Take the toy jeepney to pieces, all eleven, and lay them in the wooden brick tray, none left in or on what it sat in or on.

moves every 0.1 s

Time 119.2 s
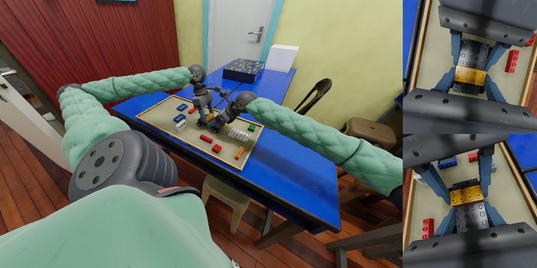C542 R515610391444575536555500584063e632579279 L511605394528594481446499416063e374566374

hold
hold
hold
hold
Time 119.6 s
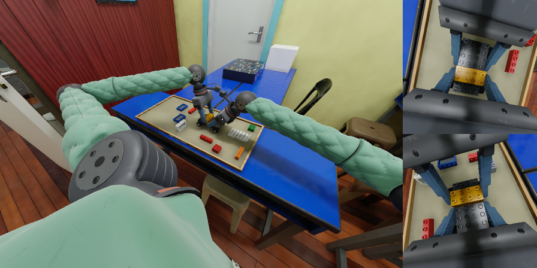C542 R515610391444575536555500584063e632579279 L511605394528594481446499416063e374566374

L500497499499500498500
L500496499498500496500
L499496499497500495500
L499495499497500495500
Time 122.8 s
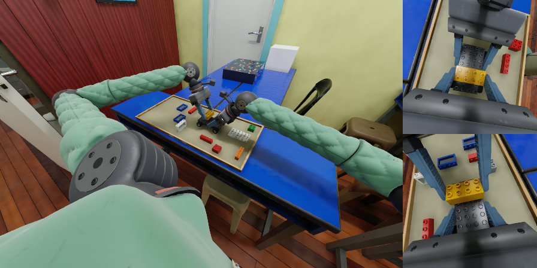C542 R516610391444574536555500584063e632579279 L511601395540587473445499416063e370570370

hold
hold
hold
hold
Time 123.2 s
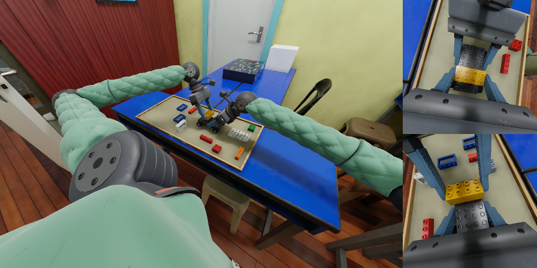C542 R516610391444574536555500584063e632579279 L511601395540587473445499416063e370570370

hold
R500499499500500500517 L498498497
L495498494501500500500
L490498490501500501500
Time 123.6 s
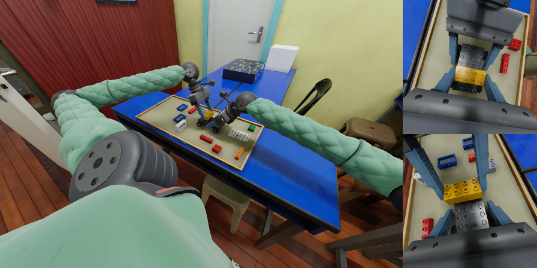C542 R516610391444574536555500584080e632579279 L510601394540588473446499416063e370570369

L486497487502500502500e494505491
L484497485502500503500e492508489
L483498484502500503500
L483498484502500503500
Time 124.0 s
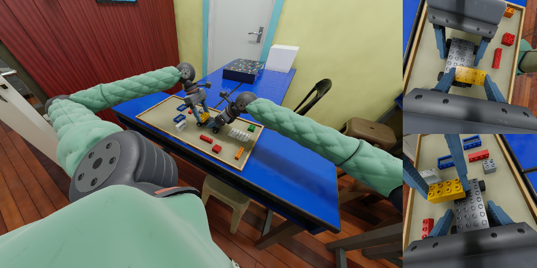C542 R516610391444574536555500584080e632579279 L504600388537590476446500416063e366574363

L482498483502500503500
R501497498 L482498483502500503500e491504486
R502495497 L482499483501501503500e493507487
R504492496 L484500485501500503500
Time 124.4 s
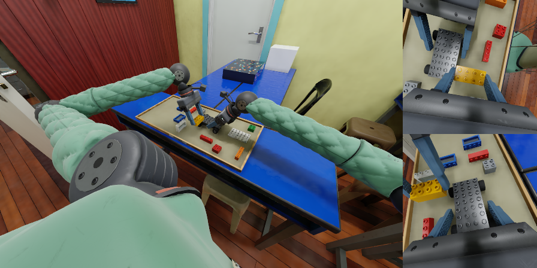C542 R516609391444574536555500584080e632579279 L497600382533592478446499416063e361576357

R506489495 L486504486502500503500
R508487493 L489509487502500503500
R509486493 L491511489501500503500
R510486493 L493512492501500502500e496502493
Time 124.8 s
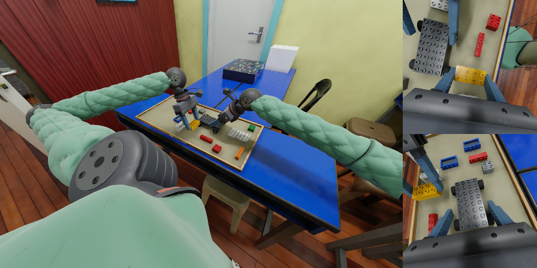C542 R519605389444574537555500584080e635577277 L492604377529593480446499416063e358576351

R509485492500500499500 L495511494e497503494
R509483492499500498500 L497510496e498501496
R510479492499500498500 L499508498e499499499
R511477492498500497500 L500508499e501499501
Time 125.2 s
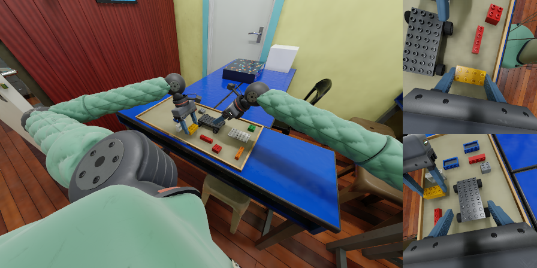C542 R523598386446576536555500584080e638572275 L490609376529594480446499416063e356577349

R511476491497500496500 L500508499e501499501
R510475491497500496500 L499507499e500499500
R510475491498500496500 L499506499e501498501
R511474490498500496500 L500504499e501499502
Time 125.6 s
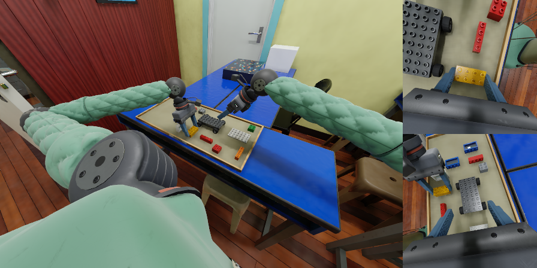C542 R528589383450580533555500584080e640563274 L490613376529594480446499416063e356577348

R511475490497500496500 L500502499e501499502
R510476491497500496500 Le501499502
R509479493498500496500
R507484494498500497500
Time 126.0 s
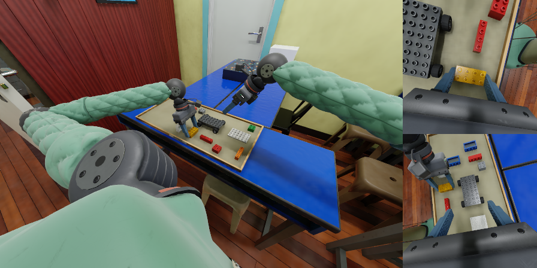C542 R532580380455584530555499584080e642554272 L490613376529594480446499416063e356577348

R504490496
R502495498
hold
hold
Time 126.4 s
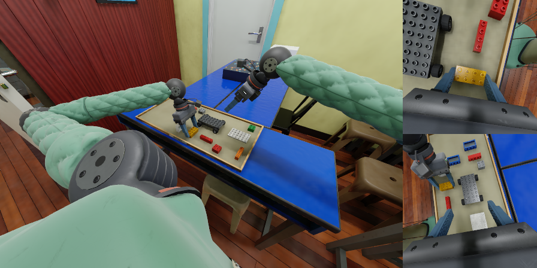C542 R533577379456585529555500584080e642552272 L490613376529594480446499416063e356577348

hold
L500499498501500500517
hold
hold
hold
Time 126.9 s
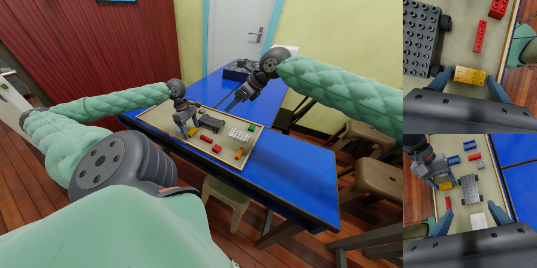C542 R533577379456585529555500584080e642552272 L490614376529594481446500416080e356577348

hold
hold
L499496499
L500493499
L500489499
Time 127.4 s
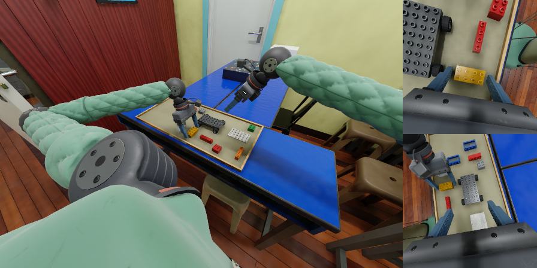C542 R533577379456585529555500584080e642552272 L490613376529594481446500416080e355577348

R500498498 L500486499e505500506
L500483499e504501506
L500482499e504500506
L500481500e505500507
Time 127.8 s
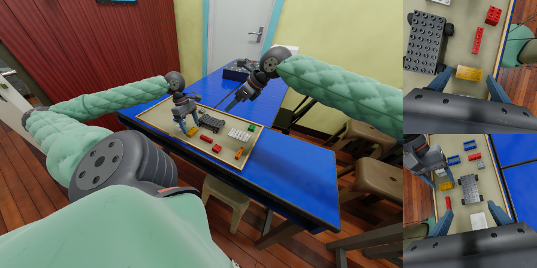C542 R533577379456585529555500584080e642552272 L490606376529594481446500416080e356577349

L500479502499500500500
L499477505499500499500
L498475508
L498474511499500499500e505501509
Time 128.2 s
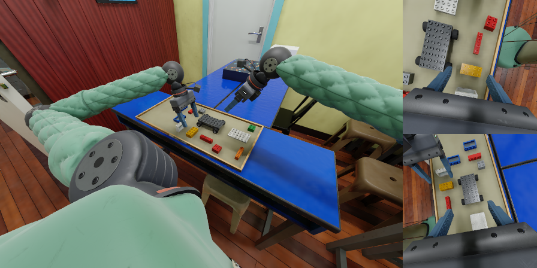C542 R533577379456585529555500584080e642552272 L490596379530593480446499416080e357577351

L498473513499500498500
L498473514499500498500
L498472514499500498500
L498473513499500498500e509498512
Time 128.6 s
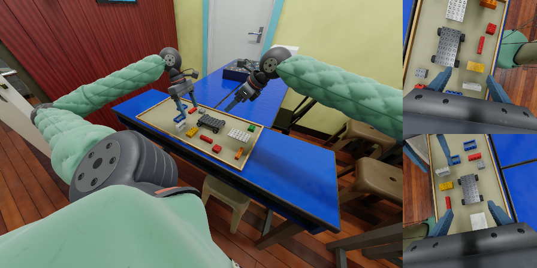C542 R533577379456585529555500584080e642552272 L489586385532592478446499416080e360576354

L498472514498500498500e508499512
L498474513499500498500e509498512
L498478511499500498500
L499483507
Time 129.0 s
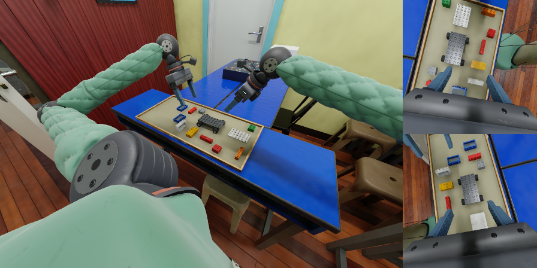C542 R533577379456585529555500584080e642552272 L488576391535591476446499416080e362576358

L499488505
L499493501
hold
hold
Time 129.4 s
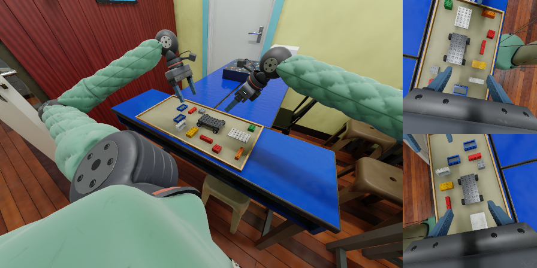C542 R533577379456585529555500584080e642552272 L488574392535591476446499416080e363575359

L500499499
hold
hold
hold
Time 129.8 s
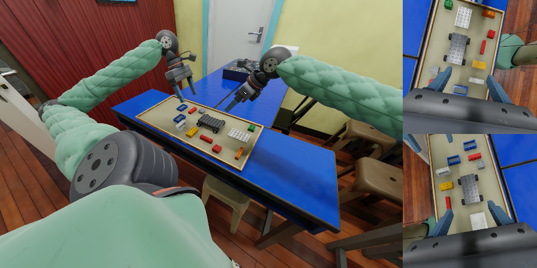C542 R533577379456585529555500584080e642552272 L488575392535591476446499416080e363575359

hold
hold
hold
hold
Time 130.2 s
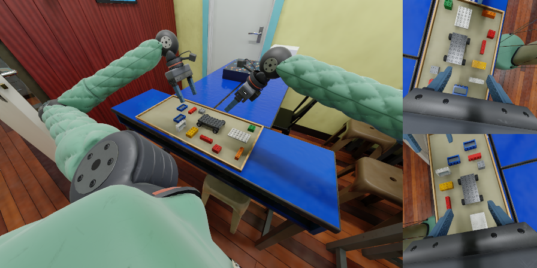C542 R533577379456585529555500584080e642552272 L488575392535591476446499416080e363575359

done
